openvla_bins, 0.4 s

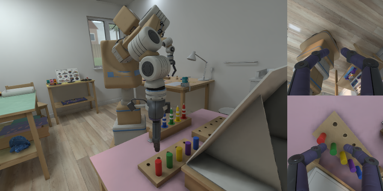R 45 150 453, 6 96 26, 15 -27 95, 34, tips 0 -25 146, 0 25 147. L 260 -199 1370, 6 97 25, 91 5 -41, 23, tips 0 20 146, 0 -20 147. Base. Camera 364, -6 -97 -25

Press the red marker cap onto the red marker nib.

127 143 108 128 128 128 68 128 128 128 128 128 128 128 128 128 128 128 128 47 128 128 128 128 128 128 128 128 128
